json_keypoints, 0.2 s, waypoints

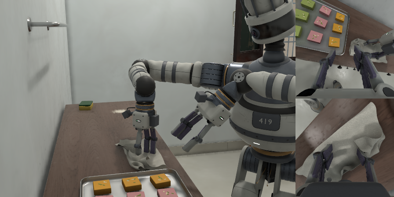R 335 -335 820, 5 0 -100, 99 9 5, 68. L 396 -153 922, 34 -59 -73, -56 -76 34, 51. Camera 1150 228 1238, -81 -54 -23, -55 83 -1
{"right": {"points": [329.3, -335.6, 939.6, 291.2, -339.3, 817.6, 378.7, -331.5, 821.8]}, "left": {"points": [354.4, -82.7, 1010.6, 376.0, -179.8, 934.7, 415.3, -126.2, 910.3]}}

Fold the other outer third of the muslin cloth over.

{"right": {"points": [354.7, -333.5, 932.4, 294.6, -339.7, 810.7, 421.7, -328.5, 814.2]}, "left": {"points": [354.6, -83.1, 1011.0, 376.2, -179.8, 934.7, 415.3, -126.0, 910.4]}}
